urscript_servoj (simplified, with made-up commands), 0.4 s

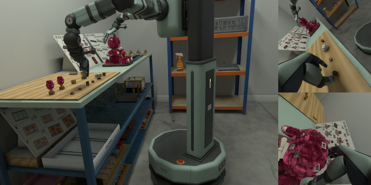R joints 98 -9 42 18 16 -56 -90, 690 14 967, 20 -4 -98, 22 98 0, 81, tips 12 -10 103, 18 89 104, 4 89 105, -11 90 102. L joints 79 114 81 82 60 -43 -162, 207 575 840, 0 0 -100, -70 71 0, 18, tips 12 -18 104, 13 -61 106, 6 -36 63, -8 -34 56. Torso joints 708. Base. Camera -676 1108 1026, 67 -68 -28, -72 -69 -7
right: servoj([1.7188, -0.1528, 0.7320, 0.3154, 0.2763, -0.9732, -1.5726])
right: rq_move(0)
right: set_thumb([0.012, -0.010, 0.103])
right: set_index([0.018, 0.089, 0.104])
right: set_middle([0.004, 0.089, 0.105])
right: set_ring([-0.011, 0.090, 0.102])
left: servoj([1.3708, 1.9848, 1.4172, 1.4244, 1.0555, -0.7496, -2.8288])
left: rq_move(198)
left: set_thumb([0.012, -0.018, 0.104])
left: set_index([0.013, -0.061, 0.106])
left: set_middle([0.006, -0.036, 0.063])
left: set_ring([-0.008, -0.034, 0.056])
set_torso([0.708])
set_base([0.000, 0.000, 0.0000])

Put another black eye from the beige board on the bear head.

right: servoj([1.7185, -0.1534, 0.7313, 0.3144, 0.2758, -0.9737, -1.5719])
right: set_thumb([0.013, -0.010, 0.103])
left: servoj([1.3842, 1.9735, 1.3732, 1.4130, 1.0223, -0.7505, -2.8269])
left: rq_move(219)
left: set_thumb([0.012, -0.021, 0.104])
left: set_index([0.013, -0.057, 0.105])
left: set_middle([0.006, -0.036, 0.062])
left: set_ring([-0.008, -0.033, 0.055])
set_base([0.000, 0.000, 0.0002])
